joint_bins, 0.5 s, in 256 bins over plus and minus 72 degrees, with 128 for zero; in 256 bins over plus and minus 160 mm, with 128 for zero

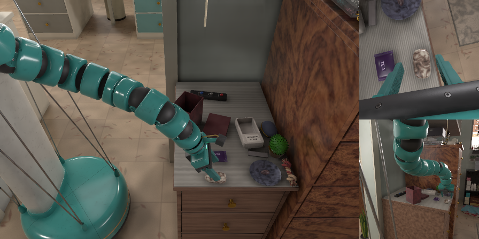R joints 41 2 -26 19 -34 -20 -34, 675 -229 719, 52 0 -85, -2 -100 -1, 61. Torso joints 742. Camera 567 -733 1406, -1 73 -69, 100 0 -1

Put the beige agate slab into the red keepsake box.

125 127 127 130 125 128 131 141 128
